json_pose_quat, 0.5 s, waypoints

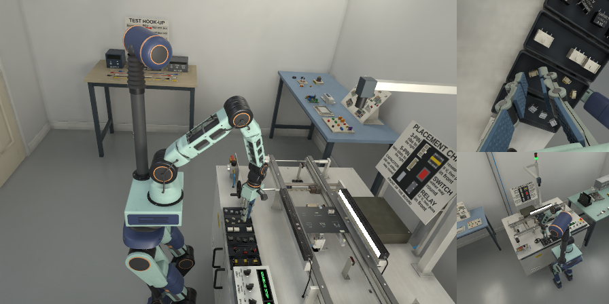R 408 76 14, -8 -7 -99, -72 -69 11, 21. Base. Camera 118 -1007 1066, 13 84 -53, 99 -10 9
{"arm": {"position": [0.408, 0.076, 0.014], "rotation": [0.048, 0.918, -0.392, -0.024], "gripper": 0.021}, "base": [0.000, 0.000, 0.000]}

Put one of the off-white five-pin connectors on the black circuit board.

{"arm": {"position": [0.405, 0.075, -0.003], "rotation": [0.048, 0.919, -0.391, -0.023]}}
